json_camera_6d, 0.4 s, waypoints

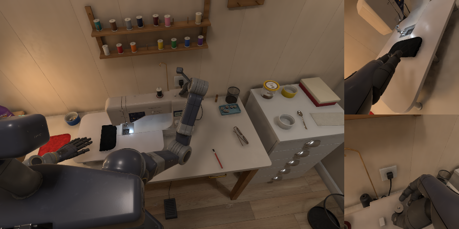R 57 -125 1002, -48 33 81, 52 -63 57, 16, tips 15 25 124, 15 68 125, 6 44 75, -10 40 66, -21 39 60. L -497 231 1019, 9 48 87, -52 77 -37, 30, tips 56 -104 74, 27 -144 97, 4 -154 102, -18 -145 97, -39 -123 85. Base. Camera 1749, -4 -64 -77
{"right": {"position": [0.057, -0.125, 1.002], "rotation": [-0.706, -0.697, -0.126, 0.524, -0.635, 0.568], "gripper": 0.016, "thumb": [0.015, 0.025, 0.124], "index": [0.015, 0.068, 0.125], "middle": [0.006, 0.044, 0.075], "ring": [-0.010, 0.040, 0.066], "little": [-0.021, 0.039, 0.060]}, "left": {"position": [-0.497, 0.231, 1.019], "rotation": [0.847, 0.424, -0.322, -0.525, 0.767, -0.368], "gripper": 0.030, "thumb": [0.056, -0.104, 0.074], "index": [0.027, -0.144, 0.097], "middle": [0.004, -0.154, 0.102], "ring": [-0.018, -0.145, 0.097], "little": [-0.039, -0.123, 0.085]}, "base": [0.000, 0.000, 0.000]}

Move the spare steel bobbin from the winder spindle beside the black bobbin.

{"right": {"position": [0.056, -0.123, 1.003], "rotation": [-0.706, -0.697, -0.127, 0.524, -0.634, 0.568], "gripper": 0.010, "thumb": [0.015, 0.031, 0.124], "index": [0.015, 0.064, 0.125], "middle": [0.006, 0.043, 0.074], "ring": [-0.010, 0.040, 0.066], "little": [-0.021, 0.039, 0.060]}, "left": {"position": [-0.497, 0.231, 1.019], "rotation": [0.847, 0.424, -0.322, -0.524, 0.768, -0.368], "gripper": 0.030, "thumb": [0.056, -0.104, 0.074], "index": [0.027, -0.143, 0.097], "middle": [0.004, -0.154, 0.102], "ring": [-0.018, -0.144, 0.098], "little": [-0.039, -0.123, 0.085]}, "base": [0.000, 0.000, 0.000]}
